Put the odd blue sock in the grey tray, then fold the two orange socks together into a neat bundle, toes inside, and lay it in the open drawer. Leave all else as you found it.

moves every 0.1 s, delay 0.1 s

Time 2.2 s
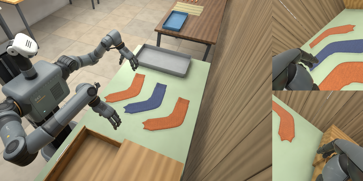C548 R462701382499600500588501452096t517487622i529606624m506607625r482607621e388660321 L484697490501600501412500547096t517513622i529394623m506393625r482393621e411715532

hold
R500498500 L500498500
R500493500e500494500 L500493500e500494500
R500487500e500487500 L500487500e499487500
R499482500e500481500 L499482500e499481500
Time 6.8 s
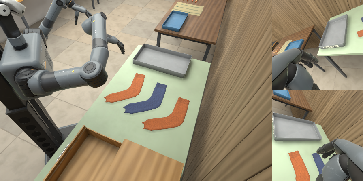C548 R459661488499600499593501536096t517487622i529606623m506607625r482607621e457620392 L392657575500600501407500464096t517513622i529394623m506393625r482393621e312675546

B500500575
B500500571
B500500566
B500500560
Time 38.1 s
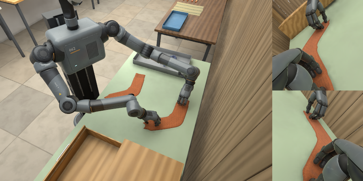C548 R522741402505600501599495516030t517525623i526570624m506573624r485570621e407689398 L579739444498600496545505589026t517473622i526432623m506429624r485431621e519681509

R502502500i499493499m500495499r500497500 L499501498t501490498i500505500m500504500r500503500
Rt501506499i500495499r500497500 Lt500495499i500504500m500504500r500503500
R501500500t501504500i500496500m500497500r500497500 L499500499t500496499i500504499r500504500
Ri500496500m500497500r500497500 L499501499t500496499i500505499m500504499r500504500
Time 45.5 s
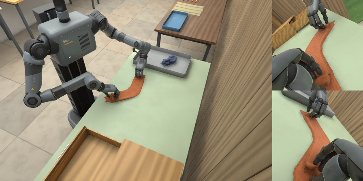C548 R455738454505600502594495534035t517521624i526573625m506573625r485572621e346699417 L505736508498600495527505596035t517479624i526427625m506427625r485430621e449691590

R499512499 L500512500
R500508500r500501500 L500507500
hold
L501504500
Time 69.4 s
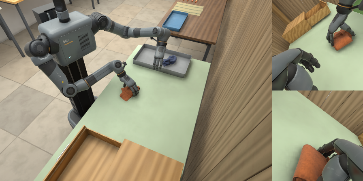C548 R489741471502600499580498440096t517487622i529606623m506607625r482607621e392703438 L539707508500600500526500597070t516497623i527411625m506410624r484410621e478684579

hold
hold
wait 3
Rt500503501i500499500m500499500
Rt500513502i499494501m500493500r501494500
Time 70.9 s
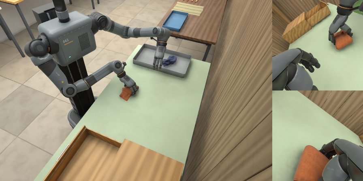C548 R489741472502600500580498441058t516506623i527581625m506580625r484581621e392703438 L539707508500600500526500597070t516497623i527411625m506410624r484410621e478684579

Rt501507501r500496500
hold
hold
Rt500506500
hold
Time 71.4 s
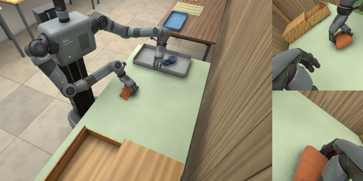C548 R489741472502600500580498440055t516506623i526578625m506578625r485577621e392703438 L539707508500600500526500597070t516497623i527411625m506410624r484410621e479684579

Rt500502500r500498500
Rt501511500i500494499m500497499r501494500
Rt501519499i499490499m500494499
Rt502524498i499489498m500494498
Rt502523498i499491499m500494499r500497500
Ri499493499m500494500r501494500
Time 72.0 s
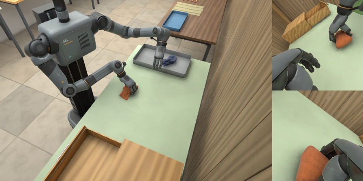C548 R489741472502600499580498440032t517521623i525568623m506571623r485571621e392703438 L539707508500600500526500597070t516497623i527411625m506410624r484410621e479684578

Rt501507499i500496500r501493500
Rt500502500m500496500r501493500
Rt500501500m500497500r501494500
Rt500499501i500499501
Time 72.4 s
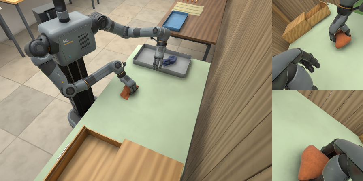C548 R489741472502600499580498440025t517524622i525565623m506566623r486563621e392703438 L539707508500600500526500597070t516497623i527411625m506410624r484410621e479684578

Rt500499501m500498501
Rt500499501r500498500
Rm500498500r500498500
Ri500498500m500498500r500497500
hold
Rm500498500
Rr500499499
Rr500499499
hold
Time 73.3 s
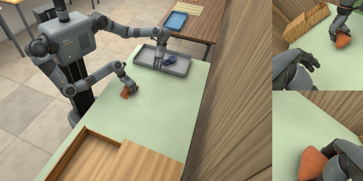C548 R489741472502600499580497440024t517523623i525564625m506563624r486557621e392703438 L539707508500600500526500597070t516497623i527411625m506410624r484410621e479684578

Rr500499500
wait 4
R499491500
R499470500
R500453500t500501500i500498500m500499500
R500449500t500502500r500499500e514492499
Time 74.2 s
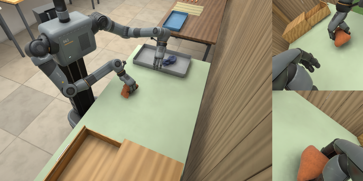C548 R489732471502600499580497440025t517521624i525564625m506563624r486557621e393702438 L539707508500600500526500597070t516497623i527411625m506410624r484410621e479684579

R499462500m500498500
R500483500
Rt500503500i500498500m500498500r500499500
hold
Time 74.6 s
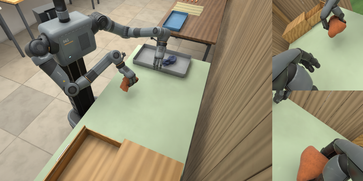C548 R489719472502600499580497440024t517522624i525563625m506562625r487557621e397700438 L539707508500600500526500597070t516497623i527411625m506410624r484410621e479684579

Ri500497500m500498500r500498500
R499500500t500503500
Rr500498500
Rt500504499i500497499m500498499r500498500
hold
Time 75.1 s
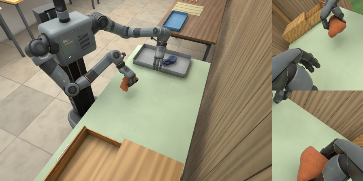C548 R489719472502600499580497440021t517523624i525561625m506560625r487555621e397700438 L539707508500600500526500597070t516497623i527411625m506410624r484410621e479684579

hold
Rm500498500
R499499498
R497495491
R494490482
R489483470
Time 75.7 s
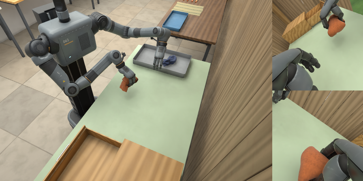C548 R488718470502600498580497440019t516524623i525561625m506559625r487554621e396700437 L539707508500600500526500597070t516497623i527411625m506410624r484410621e479684579

R485479460e485498474
R484478455502499499500e482492463
R484479454504497498500e476492464
R484481454505497497500e471496473
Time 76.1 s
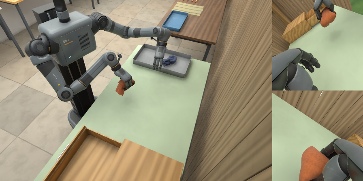C548 R482709451504600501581498441019t516524623i525561625m506559625r487554621e386698422 L539707508500600500526500597070t516497623i527411625m506410624r484410621e478684579

R483483455505497497500e470499479
R483484454505497497500e470498482
R483485453504498497500e470497485
R483486453504498498500e470495487
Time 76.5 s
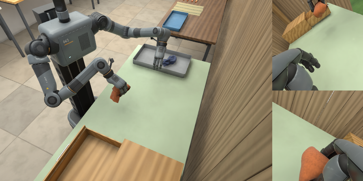C548 R475703434508599508583498445019t516524623i525561625m506559625r487554621e376698416 L539707508500600500526500597070t516497623i527411625m506410624r484410621e479684579

R483488453505497498500e471495489
R483490452505497497500
R483491452505498497500
R483492452505498497500
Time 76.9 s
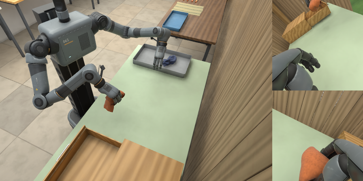C548 R468697413511598516585499448019t516524623i525560625m506559625r487554621e363696411 L539707508500600500526500597070t516497623i527411625m506410624r484410621e478684579

R483494451505497497500
R483495451505497497500
R482497451505498497500
R483500451505498497500
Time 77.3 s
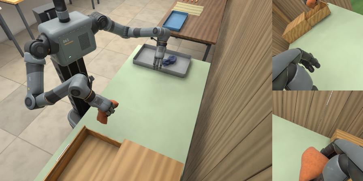C548 R459694389515595526588499452019t516524623i525560625m506559625r487554621e353692407 L539707508500600500526500597070t516497623i527411625m506410624r484410621e478684579

R483503451505497497500
R483507452505497497500
R484512453505498497500
R485520455504498497500
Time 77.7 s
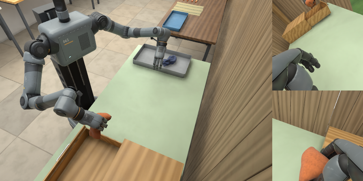C548 R452697368519592535590498456019t516524623i525560625m506559625r487554621e351689405 L539707508500600500526500597070t516497623i527411625m506410624r484410621e478684579

R485527459504498497500
R488535466504498498500
R491539473503498499500
R494534483
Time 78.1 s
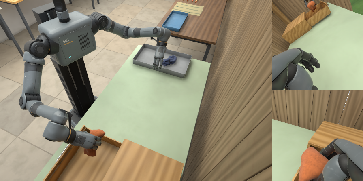C548 R446707353521589541591498459019t516524623i525560625m506559625r487554621e352688403 L539707508500600500526500597070t516497623i527411625m506410624r484410621e478684579

R496528490
R496526492
R495524489
R494520486
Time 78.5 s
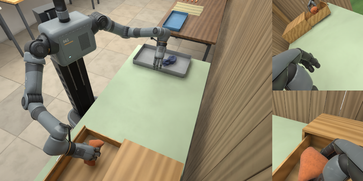C548 R443723347521588542591498459019t516524623i525560625m506559625r487554621e356688403 L539707508500600500526500597070t516497623i527411625m506410624r484410621e478684579

R493516483
R492513482499501500500
R492510482497501501500
R493508484492500503500
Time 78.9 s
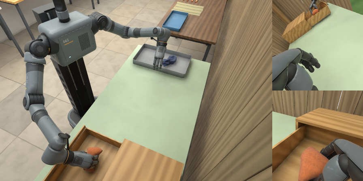C548 R440730339521589541591498459019t516524623i525560625m506559625r487554621e359686401 L539707508500600500526500597070t516497623i527411625m506410624r484410621e478684579

R494507486488500505500
R495506489487501506500
R497506493486501506500
R498506496485501506500
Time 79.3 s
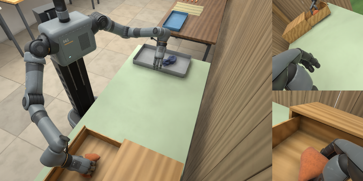C548 R437733333514596525591498459019t516524623i525560625m506559625r487554621e357687402 L539707508500600500526500597070t516497623i527411625m506410624r484410621e478684579

R498506498485500507500
R499506499485500507500
R500505500487501506500
R500503501493500503500
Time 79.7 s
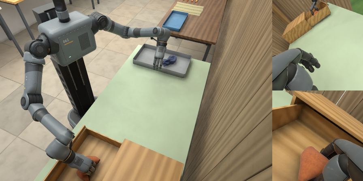C548 R437736331504600503591498459019t516524623i525560625m506559625r487554621e353689404 L539707508500600500526500597070t516497623i527411625m506410624r484410621e479684579

R500502500
R500502500500500500500
R500501500
R500501500500500500500
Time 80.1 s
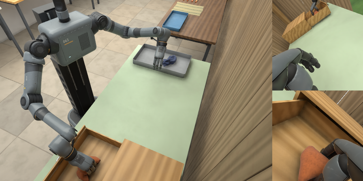C548 R437736331502600499591497459019t517524623i525560625m506558625r487554621e353689405 L539707508500600500526500597070t516497623i527411625m506410624r484410621e478684579

Rt500502500i500499500
Rt500499500i500505500m500506500r499507501
R500500500t500503500i500504500r499508500
Rt500497500i501511500m500513500r499516500
R500499500t500502500i500505500m500506500r499508499
R500498500t500496500i501509500m500508500r499511500
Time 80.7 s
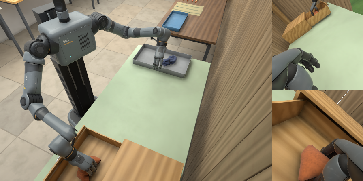C548 R437736331502600499591498459028t516523623i525568625m506568625r486566621e352689405 L539707508500600500526500597070t516497623i527411625m506410624r484410621e479684579

R500496500t501490500i501511500m500510500r499511500
R500488500t501482500i501515500m500515500r499512500
R499478500t500482500i502516500m500517500r499514500
R498465501t500483500i502516500m500518500r499517500
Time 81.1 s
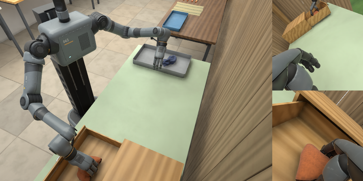C548 R437732331502600499591498459054t517511624i527582625m506581625r485579621e351688404 L539707508500600500526500597070t516497623i527411625m506410624r484410621e479684579

R496455502t500485500i501515500m500518500r498519500
R493452503t500488500m500513500
R491452504r499510499
R487454506i500504500
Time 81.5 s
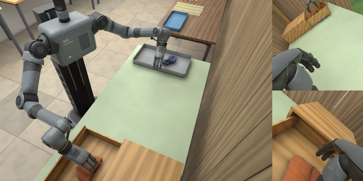C548 R434713332502600499591497459090t517493623i528599625m506601625r483599621e348684401 L539707508500600500526500597070t516497623i527411625m506410624r484410621e479684579

R483457507r500503500
R480466509t500499500
R481476509
R484485507
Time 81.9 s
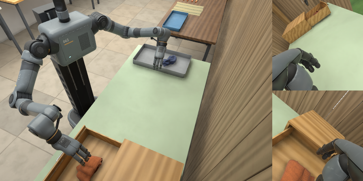C548 R427696335503600498591497459095t517491623i529603625m506602625r482603621e341680400 L539707508500600500526500597070t516497623i527411625m506410624r484410621e479684578

R489491504
R494496502 L500500500
hold
hold
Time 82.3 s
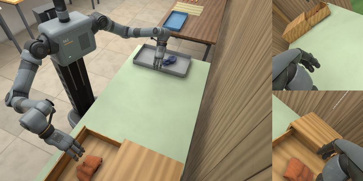C548 R423693337502600499591497459095t517491623i529603625m506602625r482603621e338680401 L539707508500600500526500597070t516497623i527411625m506410624r484410621e478684579

hold
hold
hold
hold
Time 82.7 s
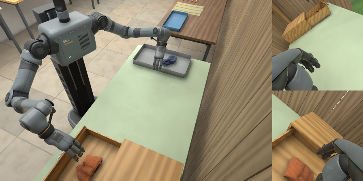C548 R423693337502600499591497459095t517491623i529603625m506602625r482603621e339680401 L539707508500600500526500597070t516497623i527411625m506410624r484410621e478684579

hold
hold
hold
hold
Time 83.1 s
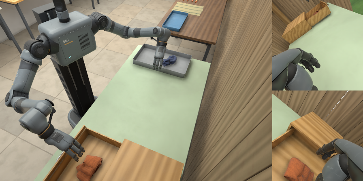C548 R423693337502600499591497459095t517491623i529603625m506602625r482603621e339680401 L539707508500600500526500597070t516497623i527411625m506410624r484410621e478684579

done
